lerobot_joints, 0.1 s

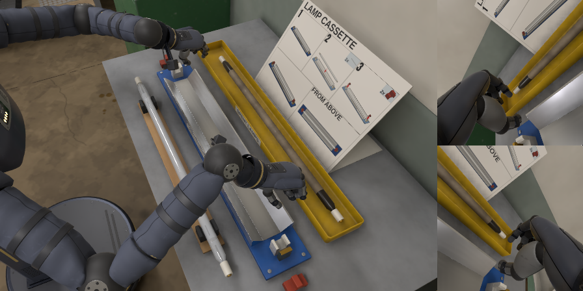R joints 45 44 -22 90 27 -73 8, 668 -424 107, 21 -32 -93, 98 4 21, 23, tips 15 20 124, 15 74 125, 6 43 74, -10 40 66, -21 39 59. L joints 69 23 -67 95 19 -97 52, 646 123 107, 19 32 -93, -98 -3 -21, 23, tips 14 -21 124, 15 -73 126, 6 -44 74, -10 -41 65, -22 -39 59. Torso joints 655. Base. Camera 386 -701 779, 23 56 -79, 92 -38 -1
{"right_j1.pos": 44.7, "right_j2.pos": 44.3, "right_j3.pos": -22.1, "right_j4.pos": 90.0, "right_j5.pos": 27.0, "right_j6.pos": -73.1, "right_j7.pos": 7.8, "right_grip.pos": 24, "right_thumb_x.pos": 15.2, "right_thumb_y.pos": 20.0, "right_thumb_z.pos": 124.0, "right_index_x.pos": 15.4, "right_index_y.pos": 73.5, "right_index_z.pos": 125.3, "right_middle_x.pos": 5.8, "right_middle_y.pos": 43.3, "right_middle_z.pos": 73.6, "right_ring_x.pos": -10.3, "right_ring_y.pos": 39.9, "right_ring_z.pos": 65.7, "right_little_x.pos": -21.3, "right_little_y.pos": 39.1, "right_little_z.pos": 59.3, "left_j1.pos": 69.2, "left_j2.pos": 22.9, "left_j3.pos": -66.5, "left_j4.pos": 95.0, "left_j5.pos": 19.0, "left_j6.pos": -96.6, "left_j7.pos": 51.9, "left_grip.pos": 24, "left_thumb_x.pos": 14.4, "left_thumb_y.pos": -20.7, "left_thumb_z.pos": 124.4, "left_index_x.pos": 15.0, "left_index_y.pos": -73.4, "left_index_z.pos": 125.7, "left_middle_x.pos": 6.3, "left_middle_y.pos": -43.7, "left_middle_z.pos": 73.7, "left_ring_x.pos": -10.2, "left_ring_y.pos": -40.5, "left_ring_z.pos": 64.8, "left_little_x.pos": -21.5, "left_little_y.pos": -38.7, "left_little_z.pos": 59.4, "t1.pos": 655.2, "forward.pos": 0.0, "left.pos": 0.0, "turn_left.pos": 0.0}

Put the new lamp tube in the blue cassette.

{"right_j1.pos": 34.3, "right_j2.pos": 51.3, "right_j3.pos": -15.8, "right_j4.pos": 102.2, "right_j5.pos": 31.3, "right_j6.pos": -73.6, "right_j7.pos": 12.2, "right_grip.pos": 27, "right_thumb_x.pos": 15.3, "right_thumb_y.pos": 18.2, "right_thumb_z.pos": 123.9, "right_index_x.pos": 15.3, "right_index_y.pos": 74.7, "right_index_z.pos": 125.2, "right_middle_x.pos": 5.7, "right_middle_y.pos": 43.4, "right_middle_z.pos": 73.8, "right_ring_x.pos": -10.3, "right_ring_y.pos": 39.9, "right_ring_z.pos": 65.9, "right_little_x.pos": -21.0, "right_little_y.pos": 39.7, "right_little_z.pos": 58.7, "left_j1.pos": 67.2, "left_j2.pos": 25.9, "left_j3.pos": -67.5, "left_j4.pos": 107.2, "left_j5.pos": 18.4, "left_j6.pos": -103.4, "left_j7.pos": 57.4, "left_grip.pos": 27, "left_thumb_x.pos": 15.4, "left_thumb_y.pos": -18.7, "left_thumb_z.pos": 124.4, "left_index_x.pos": 14.9, "left_index_y.pos": -74.6, "left_index_z.pos": 125.7, "left_middle_x.pos": 6.2, "left_middle_y.pos": -43.8, "left_middle_z.pos": 73.8, "left_ring_x.pos": -10.2, "left_ring_y.pos": -40.5, "left_ring_z.pos": 65.6, "left_little_x.pos": -21.5, "left_little_y.pos": -39.4, "left_little_z.pos": 59.5, "t1.pos": 654.9, "forward.pos": 0.0, "left.pos": 0.0, "turn_left.pos": 0.0}
